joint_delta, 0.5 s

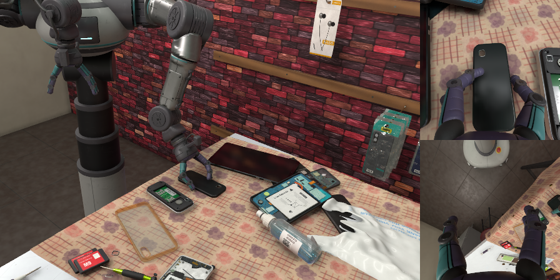R joints 137 -3 49 104 -39 -50 -21, 276 12 200, 0 0 -100, 0 100 0, 83, tips 0 -50 96, 8 49 97, -8 49 97. L joints 99 25 16 100 37 55 61, 375 303 12, 50 49 -71, 63 -77 -9, 43, tips 0 34 96, 8 -13 97, -8 -28 97. Torso joints 314. Camera 1132 229 530, -87 10 -48, 10 99 3

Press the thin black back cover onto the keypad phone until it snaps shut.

R499500500499500499499500 L496498499495505498496494t500498500i500509500m500501500
